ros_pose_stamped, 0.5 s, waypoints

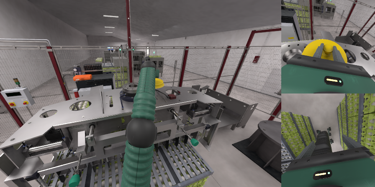R 399 -183 495, 0 0 -100, 0 -100 0, 110. L 364 761 849, 43 80 -42, 88 -47 0, 36. Base. Head 72 25. Camera 62 91 1052, 28 86 -43, 95 -31 0
right_pose: {position: {x: 0.3988, y: -0.1826, z: 0.4945}, orientation: {x: 1.000, y: 0.000, z: -0.001, w: 0.000}}
right_gripper: {position: 0.1100}
left_pose: {position: {x: 0.3643, y: 0.7614, z: 0.8485}, orientation: {x: -0.723, y: -0.434, z: -0.463, w: 0.274}}
left_gripper: {position: 0.0361}
base: {forward: 0.0000, left: 0.0000, turn_left: 0.000}
head: {pan: 1.258, tilt: 0.438}

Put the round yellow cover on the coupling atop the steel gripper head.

right_pose: {position: {x: 0.3986, y: -0.1834, z: 0.4945}, orientation: {x: 1.000, y: 0.000, z: -0.001, w: 0.000}}
left_pose: {position: {x: 0.2490, y: 0.8099, z: 0.8500}, orientation: {x: -0.678, y: -0.503, z: -0.433, w: 0.316}}
left_gripper: {position: 0.0262}
base: {forward: 0.0002, left: 0.0000, turn_left: 0.000}
